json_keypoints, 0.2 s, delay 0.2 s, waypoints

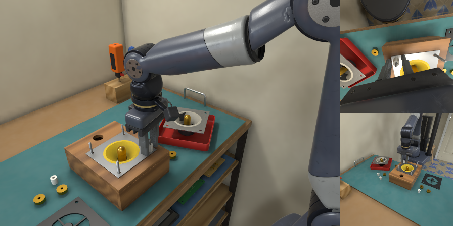R 467 120 99, 0 0 -100, -28 96 0, 30. Camera 67 421 511, 62 -58 -53, -68 -73 0
{"arm": {"points": [467.5, 120.0, 219.4, 474.1, 96.0, 99.4, 460.3, 143.8, 99.4]}}

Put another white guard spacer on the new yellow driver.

{"arm": {"points": [468.6, 119.6, 243.3, 475.3, 95.8, 123.2, 461.5, 143.5, 123.3]}}
